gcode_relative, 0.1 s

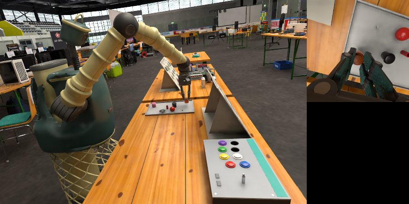R 681 189 73, 1 0 -100, -100 -2 -1, 21. Base. Camera 728 -1064 515, -21 92 -34, 98 17 -13

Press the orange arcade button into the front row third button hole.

G91 G1 X-3.4 Y-22.8 Z2.0 A0.0 B0.0 C0.0 S0.1
